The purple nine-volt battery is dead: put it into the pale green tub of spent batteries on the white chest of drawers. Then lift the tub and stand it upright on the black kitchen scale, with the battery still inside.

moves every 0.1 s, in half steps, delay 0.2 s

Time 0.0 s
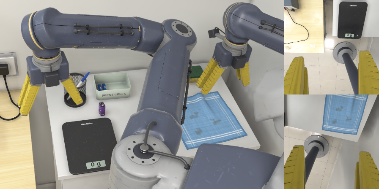C544 R576715482500600500593500537110e644661429 L455706442500600500593500537110e532672473

hold
Le504486499
Le512462498
Le516446496
Le517440494
Le515438492
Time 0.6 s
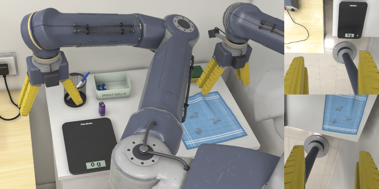C544 R576715482500600500593500537110e644660429 L455706442500600500593500537110e534665473

Le515434490
Le513432488
Le510430487
Le508428483
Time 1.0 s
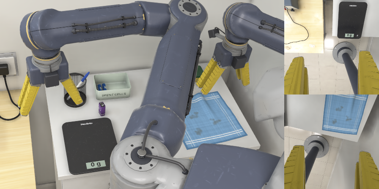C544 R576715482500600500593500537110e644660429 L455706442500600500593500537110e536651471

Le504426481
Le501426478
Le497424476
Le494424472
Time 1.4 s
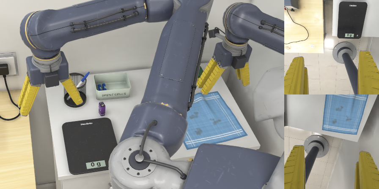C544 R575715482500600500593500537110e644661429 L455706442500600500593500537110e537635467

L505506511500500502460e501450480
L512518529502498502460e517498494
L520532550502498502460e533538506
L527544567504498501500e544560511
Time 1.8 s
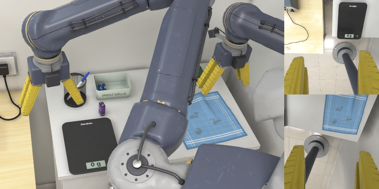C544 R575715481500600500593500537110e644661429 L456708445500600501593500538110e537625463

L530550579506498501460e547568508
L531554583506496503460e545572506
L533556583506496503460e540554501
L534556580508498503471e528520494
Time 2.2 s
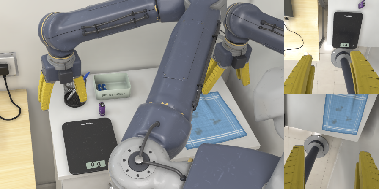C544 R575715482500600500593500537110e644660429 L462719461498600504592500540070e547639465

L534558580508498501500e517496492
L534558580508498501500e507488495
L532560581506496503500e500488498
L529562581506496503500e492496501
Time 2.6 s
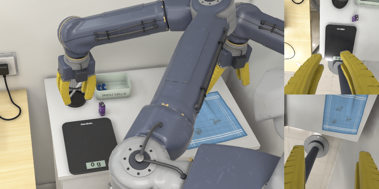C544 R575715482500600500593500537110e644660429 L471733481496600508591500542042e551641464

L528562579506498503500e491506505
L530560575506498503500e489510507
L532560575506498501500e485514510
L532564577506498501500e485524512
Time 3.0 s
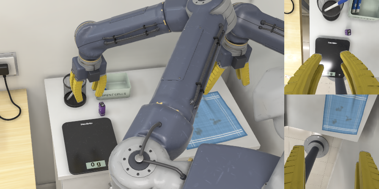C544 R576715482500600500593500537110e644660429 L476745496494599511590501543042e550642465

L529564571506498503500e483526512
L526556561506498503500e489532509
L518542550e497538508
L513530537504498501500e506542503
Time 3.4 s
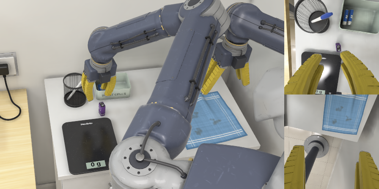C544 R576715482500600500593500537110e644660429 L483758511493599514589500545042e547649467

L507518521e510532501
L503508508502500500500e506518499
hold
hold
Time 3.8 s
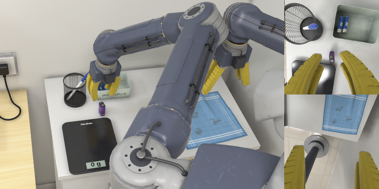C544 R576715482500600500593500537110e644660429 L485763516492598515589500546042e548655468

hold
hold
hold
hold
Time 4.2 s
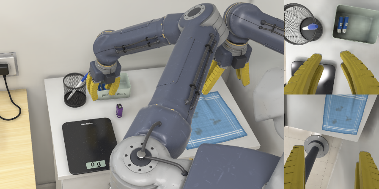C544 R575715482500600500593500537110e644661429 L485763516492598516589500546042e548655468

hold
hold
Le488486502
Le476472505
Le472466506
